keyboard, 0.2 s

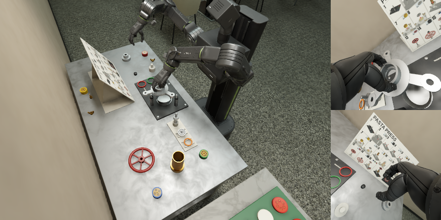R -174 674 1035, 0 100 0, -88 0 -48, 44, tips 13 11 104, 20 67 105, 6 67 105, -8 34 55, -18 33 50. L -32 753 728, -1 100 0, 79 0 62, 52, tips 13 -7 105, 20 -72 105, 5 -71 105, -8 -36 47, -18 -35 42. Base. Camera 916, 0 80 60, 100 0 0

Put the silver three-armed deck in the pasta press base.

R> x1 L> d12 f8 w15 q3 x14
